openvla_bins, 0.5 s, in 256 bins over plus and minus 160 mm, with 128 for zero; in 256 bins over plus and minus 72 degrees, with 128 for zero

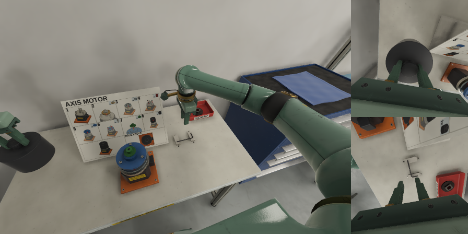R 42 9 620, 0 70 72, -28 -69 67, 30. L -549 91 471, 0 69 72, 96 -20 20, 39. Base. Camera 631, 0 -70 -72

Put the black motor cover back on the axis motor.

128 128 128 128 128 128 71 197 90 90 128 128 128 67 128 128 128
